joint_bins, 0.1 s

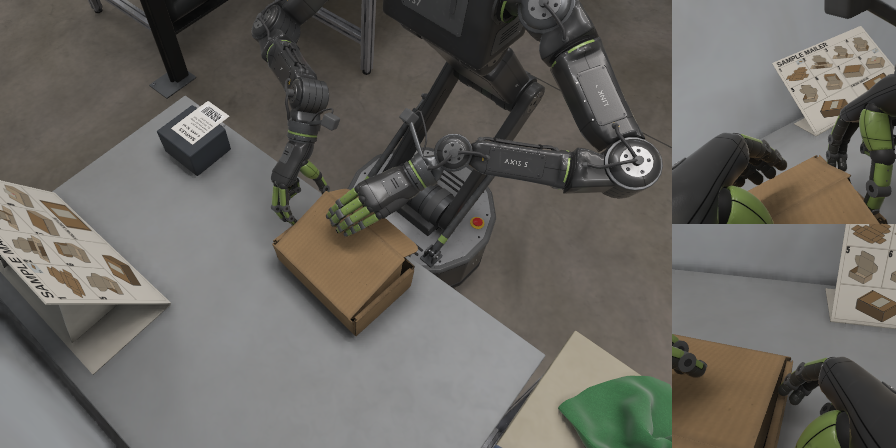R joints 53 15 -64 95 28 -69 87, 529 75 872, 2 52 -85, 99 -12 -5, 72, tips 15 4 124, 24 91 125, 6 90 125, -10 40 66, -21 39 59. L joints 45 63 -62 125 17 -42 76, 493 163 916, 36 -37 -86, -90 10 -42, 80, tips 15 0 125, 21 -95 126, 4 -94 125, -13 -95 122, -28 -96 107. Torso joints 393. Base. Camera 903 573 1801, -35 -39 -85, -72 70 -2

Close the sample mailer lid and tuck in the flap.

128 128 128 128 128 128 128 187 128 128 128 128 128 128 128 128 128 128 128 128 128 128 128 143 126 119 123 149 121 122 248 128 128 128 128 128 128 128 130 128 128 129 128 128 130 130 127 128 128 128
